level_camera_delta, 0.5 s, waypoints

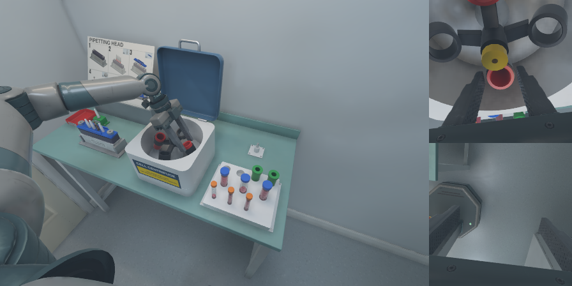R 536 213 104, 0 100 0, 94 0 -35, 128. L -114 535 526, 40 91 -15, 37 0 93, 52. Base. Head 21 45. Camera 693, 0 71 70, 100 0 0

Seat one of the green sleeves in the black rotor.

R499500500500500500500 L516421498506514506500 B500500500
